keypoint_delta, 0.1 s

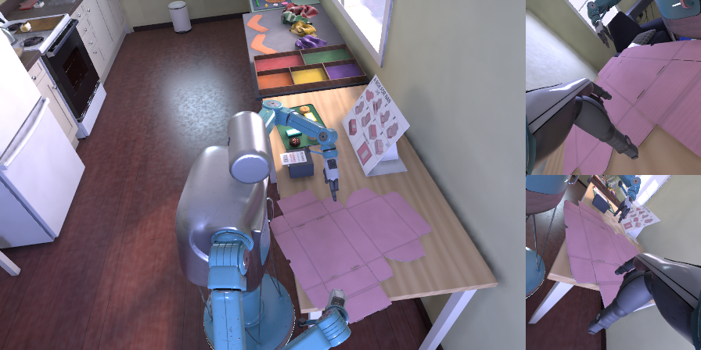R 125 1085 483, 5 99 11, 36 -12 93, 72, tips 15 -12 123, 16 105 124, 6 44 74. L 182 1085 993, 2 99 -12, -15 13 98, 72, tips 15 12 123, 16 -105 124, 6 -44 74. Base. Camera 1166, -6 70 71, 100 9 0

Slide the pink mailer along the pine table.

R533508506506500508492502495t500506501i500489501m500500500 L469508511501500494498502505t500493501i499506501m500500500 B500500500
